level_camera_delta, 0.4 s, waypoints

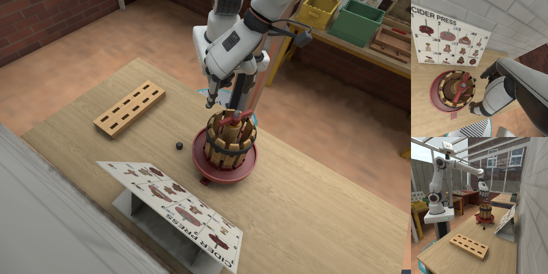R 114 456 443, 23 97 10, -91 25 -33, 56, tips 21 23 177, 21 138 179, 9 62 105, -14 57 94, -31 55 84. Base. Camera 783, 7 84 54, 100 -8 0

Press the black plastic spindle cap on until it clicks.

R458533505497466504499t500502500i500500500m500500500r500500499l500500500 B500500500
